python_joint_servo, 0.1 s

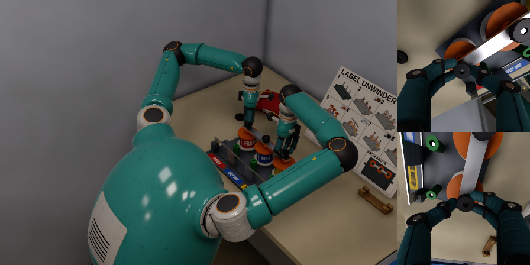R joints 130 42 -82 97 109 -87 64, 456 13 976, 1 1 -100, 95 31 1, 19, tips 0 -17 144, 12 18 145, -12 19 145. L joints 117 78 -73 115 -72 93 -62, 448 209 978, -1 0 -100, -58 -81 0, 19, tips 0 18 145, 12 -18 146, -12 -20 146. Torso joints 398. Base. Camera -437 -959 2104, 39 68 -63, 86 -51 -2
right.servo_j([2.266, 0.737, -1.423, 1.685, 1.894, -1.521, 1.117])
right.gripper.move(0.019)
right.move_thumb(0.000, -0.017, 0.144)
right.move_index(0.012, 0.018, 0.145)
right.move_middle(-0.012, 0.019, 0.145)
left.servo_j([2.043, 1.364, -1.276, 2.007, -1.265, 1.628, -1.075])
left.gripper.move(0.019)
left.move_thumb(0.000, 0.018, 0.145)
left.move_index(0.012, -0.018, 0.146)
left.move_middle(-0.012, -0.020, 0.146)
torso.move(0.398)
base.move(0.000, 0.000, 0.000)

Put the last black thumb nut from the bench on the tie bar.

right.servo_j([2.303, 0.734, -1.470, 1.682, 1.928, -1.487, 1.615])
right.gripper.move(0.004)
right.move_thumb(0.000, 0.008, 0.131)
right.move_index(0.012, -0.002, 0.137)
right.move_middle(-0.012, -0.003, 0.136)
left.servo_j([2.022, 1.363, -1.250, 2.013, -1.274, 1.639, -1.587])
left.gripper.move(0.004)
left.move_thumb(0.000, -0.003, 0.136)
left.move_index(0.012, -0.002, 0.140)
left.move_middle(-0.012, -0.003, 0.140)
